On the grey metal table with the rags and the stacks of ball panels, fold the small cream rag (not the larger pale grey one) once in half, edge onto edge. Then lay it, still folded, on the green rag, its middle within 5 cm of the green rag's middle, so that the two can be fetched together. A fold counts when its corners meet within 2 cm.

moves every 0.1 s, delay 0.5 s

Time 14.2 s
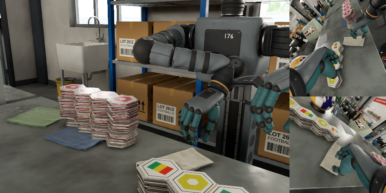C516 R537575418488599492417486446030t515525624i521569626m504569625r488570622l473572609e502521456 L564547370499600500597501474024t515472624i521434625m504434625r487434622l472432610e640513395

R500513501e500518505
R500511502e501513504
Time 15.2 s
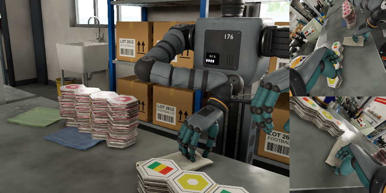C516 R538588417488599492417486446035t514522624i521572626m504572625r488573622l473575609e503536459 L564547371499600500597501474024t515472624i521434625m504434625r487434622l472432610e640514395

Ri500493500m500495500r500495500l500495500
Rt501504500i500493500m500495500r500495500l500495500
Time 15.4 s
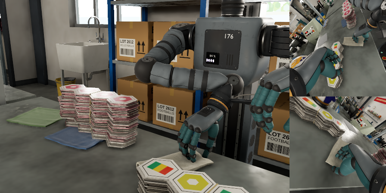C516 R538588417489599492417486446034t515522624i521572626m504572625r488573622l473575609e503536459 L564546371499600500597501474024t515472624i521434625m504434625r487434622l472432610e640514395

Rt501504500i500493499m500495500r500495500l500495500
Rt501505500i500493499m500495500r500494500l500495500
Rt500505500i500493499m500495500r500494500l500495500
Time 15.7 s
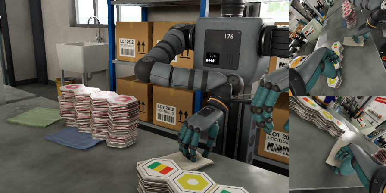C516 R538588417489599492417486446031t514523624i521569626m504570625r488570622l472572609e503536459 L564547371499600500597501474024t515472624i521434625m504434625r487434622l472432610e640514395

Rt500505500i500495500m500495500r500494500l500495500
Rt500505500i500495500m500495500r500494500l500495500
